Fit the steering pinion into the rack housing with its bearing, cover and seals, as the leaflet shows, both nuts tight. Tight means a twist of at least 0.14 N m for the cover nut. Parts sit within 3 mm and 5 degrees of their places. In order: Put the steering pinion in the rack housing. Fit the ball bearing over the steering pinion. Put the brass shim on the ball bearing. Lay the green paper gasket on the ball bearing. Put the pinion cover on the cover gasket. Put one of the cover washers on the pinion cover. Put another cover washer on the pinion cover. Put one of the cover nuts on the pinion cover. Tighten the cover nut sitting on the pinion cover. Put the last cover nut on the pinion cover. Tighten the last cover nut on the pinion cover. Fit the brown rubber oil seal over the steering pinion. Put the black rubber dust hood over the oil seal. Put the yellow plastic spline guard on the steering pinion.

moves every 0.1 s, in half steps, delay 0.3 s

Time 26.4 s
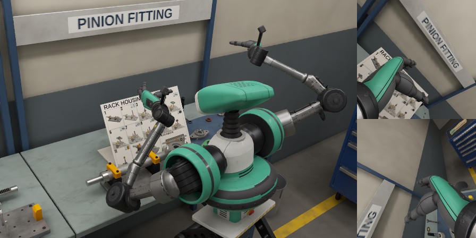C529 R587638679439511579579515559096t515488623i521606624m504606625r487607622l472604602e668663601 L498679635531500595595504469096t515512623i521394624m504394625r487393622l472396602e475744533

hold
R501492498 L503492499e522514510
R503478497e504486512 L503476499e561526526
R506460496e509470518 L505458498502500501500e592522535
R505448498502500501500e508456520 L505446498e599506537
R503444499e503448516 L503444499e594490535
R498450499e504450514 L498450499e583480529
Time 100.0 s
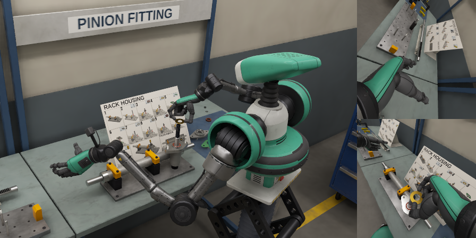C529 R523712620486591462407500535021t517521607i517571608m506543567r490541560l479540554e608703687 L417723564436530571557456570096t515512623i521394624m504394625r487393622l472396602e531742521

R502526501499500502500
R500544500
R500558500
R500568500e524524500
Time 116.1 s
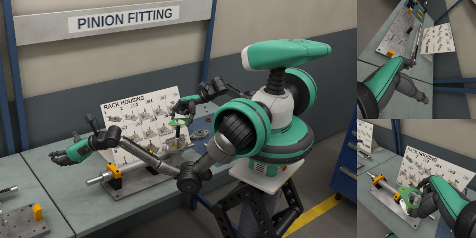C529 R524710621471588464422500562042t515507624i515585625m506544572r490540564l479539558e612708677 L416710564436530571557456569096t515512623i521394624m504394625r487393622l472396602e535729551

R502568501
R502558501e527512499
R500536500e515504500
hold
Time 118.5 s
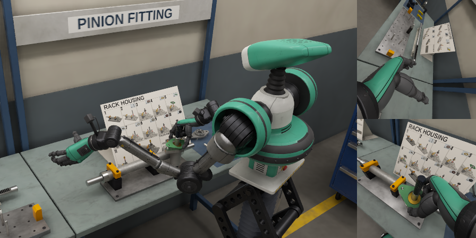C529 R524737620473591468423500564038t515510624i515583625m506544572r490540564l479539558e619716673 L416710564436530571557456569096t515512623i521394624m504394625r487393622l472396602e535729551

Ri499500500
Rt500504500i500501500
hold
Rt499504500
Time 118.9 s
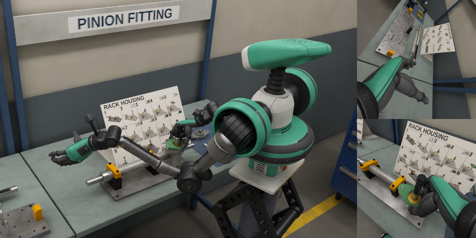C529 R524737620473591468424500564033t515514624i515580625m506544574r490540566l479539559e620716672 L417710564436530571557456569096t515512623i521394624m504394625r487393622l472396602e535729551

Ri500501500
Rt500496501i500506501
Rt500489502i500514501
Rt500477500i500521499
Rt500476499
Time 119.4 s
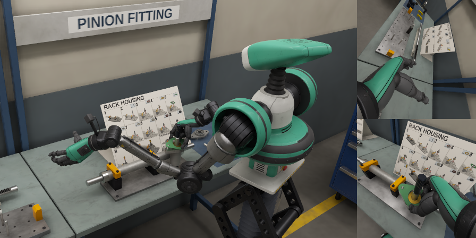C529 R524737620473591468423500564029t515518624i515581625m506544574r490540566l479539560e620716672 L417710564436530571557456569096t515512623i521394624m504394625r487393622l472396602e535729551

Ri500510498
Rt500490498i500505499
hold
hold
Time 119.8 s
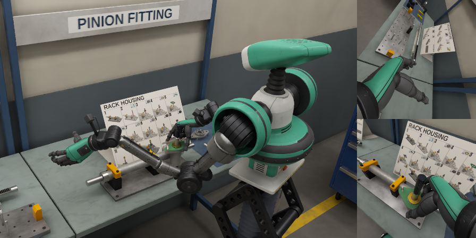C529 R524737620473591468423500564063t515494625i515602625m506544574r490540566l479539560e620716672 L417710564436530571557456569096t515512623i521394624m504394625r487393622l472396602e535729551

R503476503t500509501i500496501
R507454508t500511501i500491501
R520444524t500512501i500488501
R532450541t500510498
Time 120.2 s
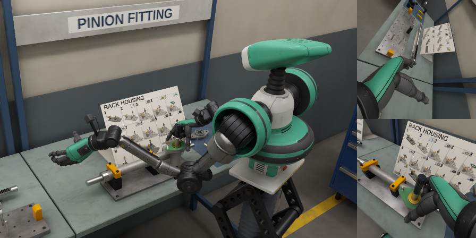C529 R524737620473591468423500564071t515488623i515604624m506544574r490540566l479539560e620716672 L417710564436530571557456569096t515512623i521394624m504394625r487393622l472396602e535729551

R544460564t500511492
R549472581500498500500t500512485i500495491e583458549
R548484598497496501500t500503494i500491486e607446550
R543490609497494503500t500502494i500495490e616436544
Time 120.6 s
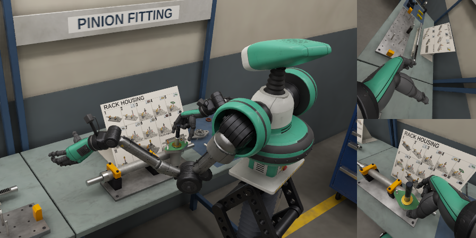C529 R528726625473591468424500564048t515503624i515590626m506544574r490540566l479539560e621713676 L416710564436530571557456569096t515512623i521394624m504394625r487393622l472396602e535729551

R541496613495494502500t500501496i500497492
R539500614495494502500t500506495i500500502
R537510613495496502500t500509496i501493501m500500498r500500498l500500498
R536526610496494505500t499501500i500498499m500500501r499500500l501500500
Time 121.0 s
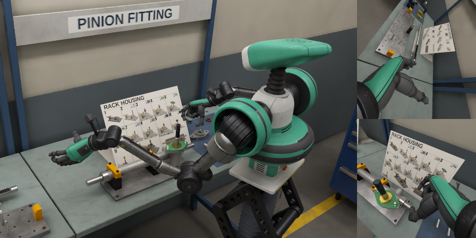C529 R538723645473590466422500562037t516511613i515582614m506544574r490540566l479539560e641703685 L417710564436530571557456569096t515512623i521394624m504394625r487393622l472396602e535729551

R536544606493492506500t500504500i501493496m500500499r500500499l500500499
R533558603491488505500t500507499i501490495m500500497r500500497l500500498
R528572594490488507500t501512498i502488496r500500497l501500497
R527582587490488507500t500494500i499507499m500500502r500500502l500500501
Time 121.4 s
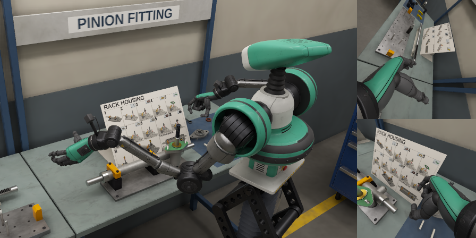C529 R546727668472588461419500559028t515517609i516578613m506543574r490540565l479539559e661689687 L417710564436530571557456569096t515512623i521394624m504394625r487393622l472396602e535729551

R525590581490490507500r500500502l500500502
R523592576490490507500m500500503r500500502
R518592557493492506500r500500501l500500501
R511584538496494505500
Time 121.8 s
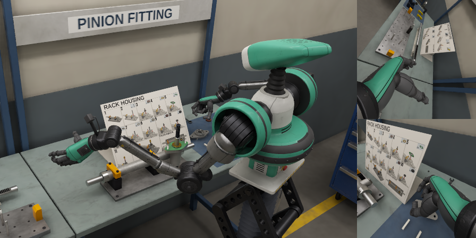C529 R552741686472584453414501552022t515521609i516573610m506543572r490540564l479539558e668683686 L417710564436530571557456569096t515512623i521394624m504394625r487393622l472396602e535729551

R505554518499496502500
hold
hold
hold
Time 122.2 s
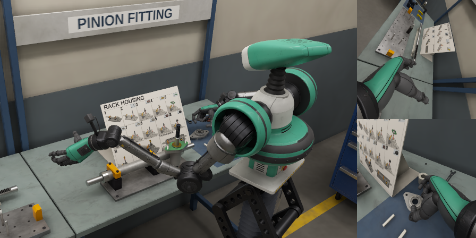C529 R555759697472580447412500547033t515514609i515581610m506544574r490540566l478539559e666693684 L417710564436530571557456569096t515512623i521394624m504394625r487393622l472396602e535729551

hold
hold
hold
hold
R497516492
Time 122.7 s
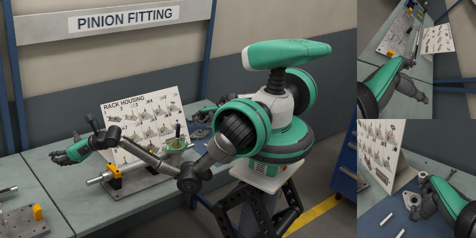C529 R555760697472581448412500547033t515514609i515581610m506544574r490540566l478539559e665694683 L417710564436530571557456569096t515512623i521394624m504394625r487393622l472396602e535729551

R491534485
R493540486
R496530494
R499516497
hold
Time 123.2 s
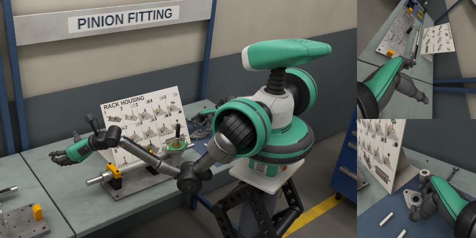C529 R554764695473581448412500547033t515514609i515581610m506544574r490540566l478539559e664696683 L417710564436530571557456569096t515512623i521394624m504394625r487393622l472396602e535729551

hold
Rt501503497i501497497
Rt501505497i501495497
Ri501495498
Rt500505499i500495500
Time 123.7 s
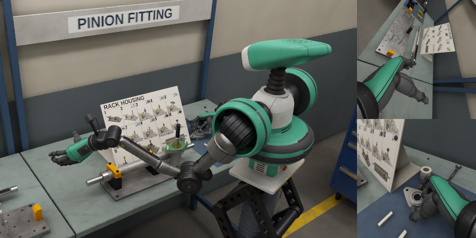C529 R554767694472581448412500547033t515514609i515581610m506544574r490540566l478539559e663699682 L417710564436530571557456569096t515512623i521394624m504394625r487393622l472396602e535729551

Rt500503499i500497499
Rt500507499i501493498m500500498r500501498l501500498
Rt501511497i502489496m500500497r500500497
Rt501512497i502488496m500500497l501501497
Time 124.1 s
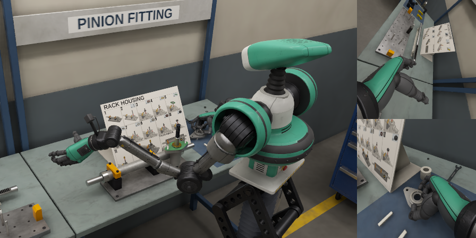C529 R554767694472581448412500547029t516517607i516578608m506544574r490540566l478539559e663699682 L417710564436530571557456569096t515512623i521394624m504394625r487393622l472396602e535729551

Ri502487496m500500497r500500497
Rm500500497r500500497l501500498
Rt500512496m500500497r500500497l500500498
Rm500500497r500500497l500500498
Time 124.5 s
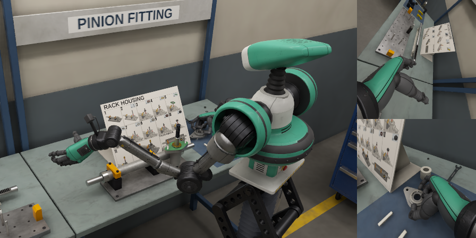C529 R554767694472581448412500547028t517517607i516578608m506544571r490540563l479540557e663699682 L417710564436530571557456569096t515512623i521394624m504394625r487393622l472396602e535729551

hold
Rm500500497r500501497l500501498
R500496500
R500490500m500500497l500501498
R499482502m500501498r499501498l500501498
R499476502
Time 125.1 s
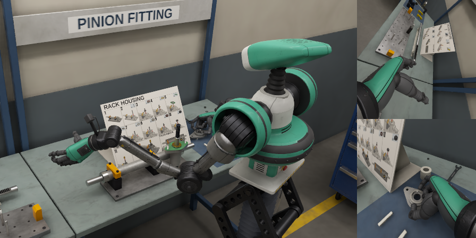C529 R554767694472581448412500547028t517518608i516578608m506544567r490540559l479540554e663699682 L417710564436530571557456569096t515512623i521394624m504394625r487393622l472396602e535729551

R503462497e511470509
R509442489m500501499r500502499
R512426473
R510422443
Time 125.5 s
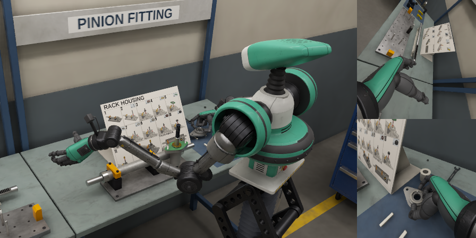C529 R554764694472581448412500547029t517518608i516578608m506545563r490541556l478542551e663697683 L417710564436530571557456569096t515512623i521394624m504394625r487393622l472396602e535729551

R498420422497498501500
R480420414
R463422416
R454422418497500501500
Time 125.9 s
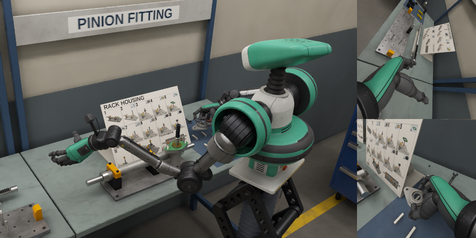C529 R556750687472581448412500547029t517518607i516578608m506545563r490543556l478542551e669687685 L417710564436530571557456569096t515512623i521394624m504394625r487393622l472396602e535729551

R453422420
R453422420
R451422419
R450422421497500501500
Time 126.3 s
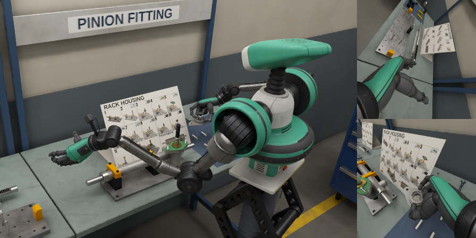C529 R548734670472580447412500547029t517518607i516578608m506545563r490543556l478542551e668683686 L417710564436530571557456569096t515512623i521394624m504394625r487393622l472396602e535729551

R450422421
R450422421
R451430419
R450442416e392524497
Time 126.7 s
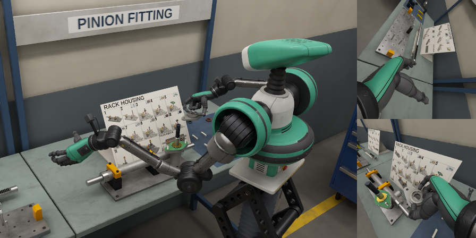C529 R539720656472579446412500547029t517518607i516578608m506545563r490543556l478542551e658691687 L417710564436530571557456569096t515512623i521394624m504394625r487393622l472396602e535729551

R454464418e401520491
R460490427e419520485
R475506449499500502500
R489506475t498511496
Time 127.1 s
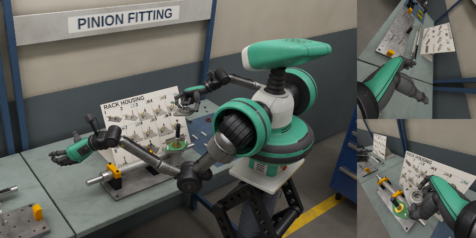C529 R528705638472579446412500547029t517518607i516578608m506545563r490543556l478542551e638698688 L417710564436530571557456569096t515512623i521394624m504394625r487393622l472396602e535729551

hold
hold
hold
hold
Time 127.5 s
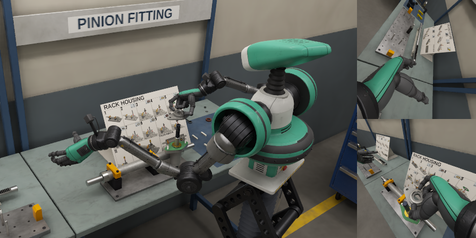C529 R523706629471579446412500547029t517518607i516578608m506545563r490543556l478542551e627701686 L416710564436530571557456569096t515512623i521394624m504394625r487393622l472396602e535729551

hold
hold
hold
R499502487
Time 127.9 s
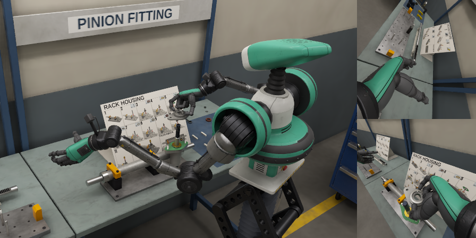C529 R523706629471579445412500547029t516518607i516578608m506545563r490543556l478542551e627701685 L416710564436530571557456569096t515512623i521394624m504394625r487393622l472396602e535729551

R499504473501502498500
R500504461
R498504460
R500506461501502498500
R500504465
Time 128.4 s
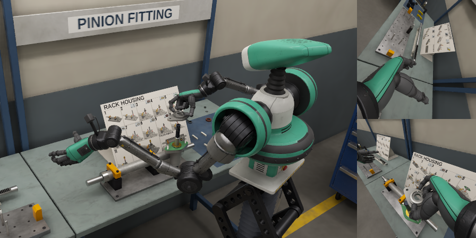C529 R523706627471579446412500547029t515518607i516578608m506545563r490543556l478542551e625702685 L417710564436530571557456569096t515512623i521394624m504394625r487393622l472396602e535729551

R501504478500502500500
R501508494
R500512500t501511496
R500516500
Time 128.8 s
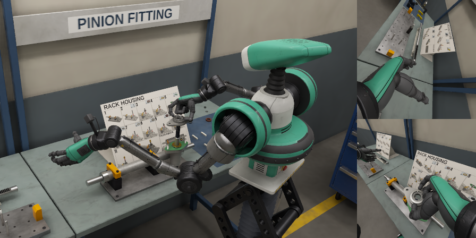C529 R522707620471579446412501548029t515518607i516578608m506545563r490543556l478542551e620704682 L416710564436530571557456569096t515512623i521394624m504394625r487393622l472396602e535729551

R500530500
R502548501
R502562501
R502566501
